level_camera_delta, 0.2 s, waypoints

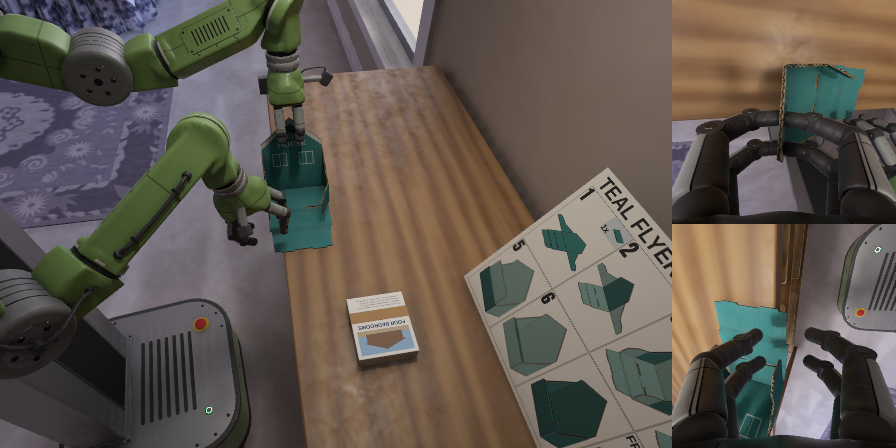R -128 619 492, 24 96 17, -93 27 -24, 46, tips 18 -31 147, 18 31 146, -18 31 147, -18 -31 147. L -86 545 666, 3 99 -16, 15 -16 -98, 0, tips 17 5 128, 18 -9 129, -18 -9 129, -18 6 127. Base. Camera 1406, 1 78 63, 100 -1 0

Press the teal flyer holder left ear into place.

R500500501500500500500t500500500i500500500m500500500r500499500 L499505499500500500500t501486488i500520487m500521485r499483488
